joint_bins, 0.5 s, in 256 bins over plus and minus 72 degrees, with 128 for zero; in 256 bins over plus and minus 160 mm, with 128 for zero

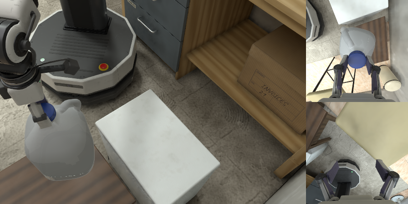R joints 129 0 65 0 -63 0, 680 -249 730, 0 0 -100, 0 -100 0, 96. L joints 117 -5 38 2 -79 -60, 732 198 749, -1 1 -100, 90 44 0, 48. Torso joints 344. Camera 1028 467 1290, -55 -4 -83, -12 99 3

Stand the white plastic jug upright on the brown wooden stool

128 128 128 128 128 128 255 123 127 126 128 131 129 102 128
